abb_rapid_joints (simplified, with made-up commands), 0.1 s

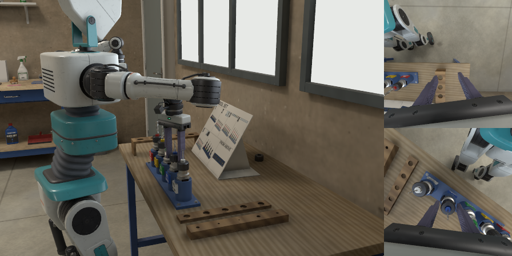R joints 86 51 -96 132 -98 85 69, 324 -177 141, 0 0 -100, -21 98 0, 55. L joints 113 84 -93 115 101 -107 -152, 350 410 295, 0 0 -100, 8 100 0, 64. Torso joints 399. Base. Camera -342 -1337 580, 52 82 -24, 84 -54 -1
T_ROB_R: MoveAbsJ [86.2,50.8,-95.6,132.0,-97.6,85.4,69.3], v10, fine, tool0;
T_ROB_R: g_MoveTo 54.5;
T_ROB_L: MoveAbsJ [113.2,84.0,-93.1,115.1,100.9,-106.9,-152.1], v10, fine, tool0;
T_ROB_L: g_MoveTo 63.8;
Set_torso [398.6];
Set_base [0.0,0.0,0.0];

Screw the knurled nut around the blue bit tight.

T_ROB_R: MoveAbsJ [86.4,50.8,-95.8,132.0,-97.6,85.2,42.3], v10, fine, tool0;
Set_base [0.0,-0.1,0.0];
